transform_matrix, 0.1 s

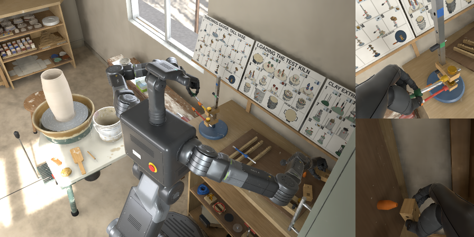R 600 -526 54, 20 -62 -76, 98 15 14, 31, tips 15 23 124, 23 68 125, 6 70 125, -10 40 59, -21 40 53. L 484 235 219, -10 -27 -96, -94 34 0, 4, tips 16 -33 124, 16 -60 125, 7 -45 63, -10 -43 56, -22 -42 50. Base. Camera -604 -685 1315, 53 51 -67, 69 -72 0
right matrix: -0.029 0.979 0.204 0.600 0.773 0.151 -0.616 -0.526 -0.633 0.139 -0.761 0.054; gripper: 0.031; thumb: 0.015 0.023 0.124; index: 0.023 0.068 0.125; middle: 0.006 0.070 0.125; ring: -0.010 0.040 0.059; little: -0.021 0.040 0.053
left matrix: -0.324 -0.941 -0.096 0.484 -0.901 0.338 -0.273 0.235 0.289 -0.002 -0.957 0.219; gripper: 0.004; thumb: 0.016 -0.033 0.124; index: 0.016 -0.060 0.125; middle: 0.007 -0.045 0.063; ring: -0.010 -0.043 0.056; little: -0.022 -0.042 0.050
base: 0.000 0.000 0.000

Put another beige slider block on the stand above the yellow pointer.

right matrix: -0.030 0.979 0.203 0.599 0.774 0.151 -0.616 -0.526 -0.633 0.138 -0.762 0.072; gripper: 0.016; thumb: 0.017 0.044 0.118; index: 0.022 0.058 0.123; middle: 0.005 0.060 0.122; ring: -0.010 0.041 0.057; little: -0.021 0.041 0.052
left matrix: -0.322 -0.942 -0.097 0.484 -0.901 0.337 -0.275 0.235 0.291 -0.001 -0.957 0.219; gripper: 0.000; thumb: 0.016 -0.046 0.119; index: 0.018 -0.047 0.121; ring: -0.010 -0.043 0.055
